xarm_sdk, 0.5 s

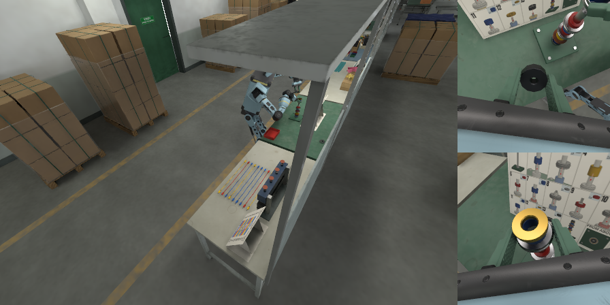R 499 -34 1067, 77 34 -55, 41 -91 0, 56. L 461 156 1084, 31 -38 -87, -77 -64 0, 38. Base. Camera 441 -2267 2272, -28 67 -69, 94 32 -7
right.set_servo_cartesian([498.8, -34.2, 1066.9, 180.0, -57.0, 24.0])
right.set_gripper_position(429)
left.set_servo_cartesian([460.6, 155.8, 1084.0, 179.7, -29.0, -50.3])
left.set_gripper_position(296)
base.move(0.0, 0.0, 0.0)

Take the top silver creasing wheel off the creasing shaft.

right.set_servo_cartesian([495.6, -68.1, 1087.0, 179.9, -57.0, 23.8])
right.set_gripper_position(359)
left.set_servo_cartesian([460.5, 155.7, 1084.2, 179.7, -29.0, -50.3])
left.set_gripper_position(251)
base.move(0.0, -0.1, 0.0)
